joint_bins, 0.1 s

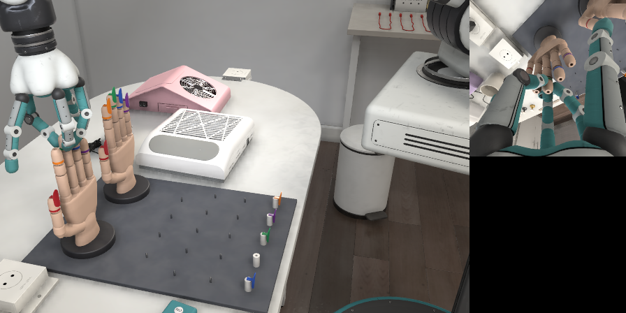R joints -39 56 51 4 78 -156, 586 451 230, -12 0 -99, -96 -25 11, 10, tips 0 -13 144, 95 -31 143, 8 10 146, -8 10 146, -90 -29 145. Torso joints 684. Camera -13 907 598, 44 -74 -50, -86 -51 -1

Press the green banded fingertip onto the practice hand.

128 129 127 128 128 128 17 128 128 128 128 128 128 128 128 128 128 128 128 128 128 128 128
